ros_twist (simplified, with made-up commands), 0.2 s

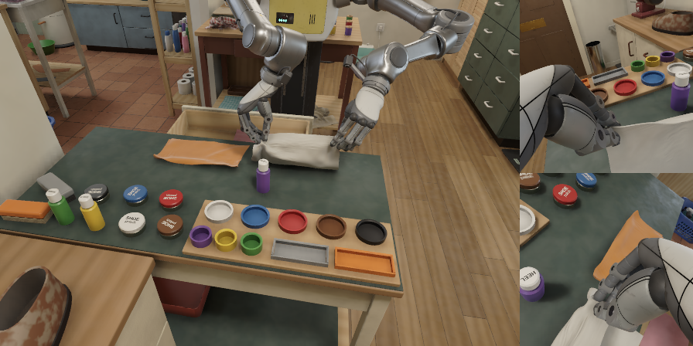R 772 -43 899, 9 26 -96, 6 -97 -25, 0, tips 18 44 133, 25 60 135, 6 60 135, -11 55 131. L 789 153 913, 12 -41 -90, -99 2 -14, 0, tips 17 -42 135, 25 -55 136, 6 -53 135, -11 -52 132. Base. Camera 1506 62 1376, -77 -11 -63, -15 99 0

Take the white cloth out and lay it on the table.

right_twist: {linear: {x: -0.029, y: 0.003, z: 0.003}, angular: {x: -0.05, y: 0.00, z: -0.04}}
right_gripper: {position: 0.000}
right_thumb: {thumb_x: 0.000, thumb_y: 0.000, thumb_z: 0.000}
right_index: {index_x: 0.000, index_y: 0.000, index_z: 0.000}
right_middle: {middle_x: 0.000, middle_y: 0.000, middle_z: 0.000}
right_ring: {ring_x: 0.000, ring_y: 0.000, ring_z: 0.000}
left_twist: {linear: {x: -0.028, y: 0.002, z: 0.004}, angular: {x: 0.05, y: -0.08, z: 0.00}}
left_gripper: {position: 0.000}
left_thumb: {thumb_x: 0.000, thumb_y: 0.000, thumb_z: 0.000}
left_index: {index_x: 0.000, index_y: 0.000, index_z: 0.000}
left_middle: {middle_x: 0.000, middle_y: 0.000, middle_z: 0.000}
left_ring: {ring_x: 0.000, ring_y: 0.000, ring_z: 0.000}
cmd_vel: {linear: {x: 0.000, y: 0.000}, angular: {z: 0.00}}
